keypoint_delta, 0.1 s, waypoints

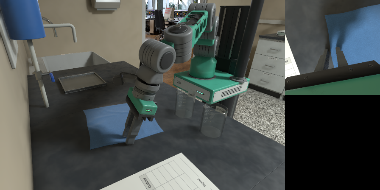R -42 359 437, -31 95 -7, -36 -5 93, 23. Camera 375, 0 44 90, 100 0 0

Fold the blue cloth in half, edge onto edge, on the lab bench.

R500502499492499522509501480
